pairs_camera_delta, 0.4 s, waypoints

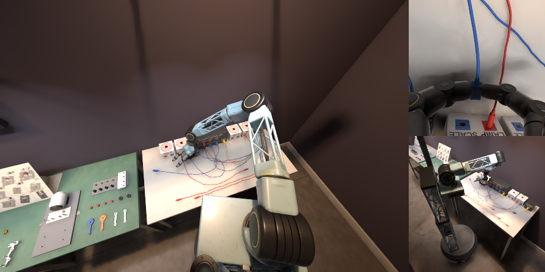R -120 183 1160, -14 73 67, -84 27 -47, 9, tips 0 -18 157, 30 120 161, 0 15 159, -30 126 155. Base. Head 6 53. Camera 1993, 0 -60 -80

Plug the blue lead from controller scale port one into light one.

position x=-11 y=-10 z=+30 rotation rx=+13.4 ry=+6.8 rz=+7.5 grip=-9 thumb thumb_x=+0 thumb_y=+16 thumb_z=-10 index index_x=+0 index_y=+0 index_z=+0 middle middle_x=+0 middle_y=-27 middle_z=-18 ring ring_x=+0 ring_y=-1 ring_z=+0 | base forward=+0 left=+0 turn_left=+0.0
